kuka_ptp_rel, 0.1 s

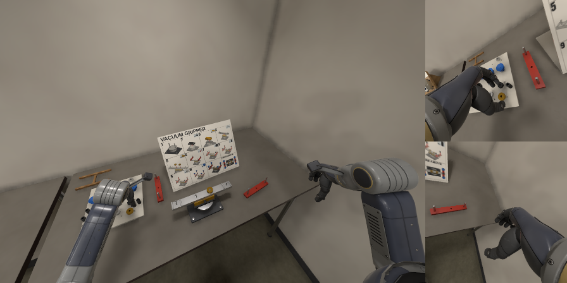R joints 79 47 -49 123 38 -108 23, 392 -390 240, 0 0 -100, 92 -39 0, 72, tips 15 3 124, 21 91 125, 4 90 125, -13 91 121, -28 91 109. L joints 64 28 -66 111 2 -93 43, 468 317 111, 0 0 -100, -81 -58 0, 44, tips 15 -17 124, 23 -77 125, 6 -77 126, -10 -40 66, -21 -39 59. Torso joints 654. Base. Camera 119 -6 678, 79 -5 -61, -7 -100 0

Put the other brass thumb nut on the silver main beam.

R: PTP_REL {A1 0.17, A2 -0.29, A3 -0.22, A4 0.03, A5 -0.22, A6 0.21, A7 -0.15}
R: GRIP(72.0)
L: PTP_REL {A1 -0.22, A2 -0.53, A3 0.15, A4 -1.40, A5 -2.20, A6 -0.31, A7 3.12}
L: GRIP(43.9)
SET_torso({t1 1.4})
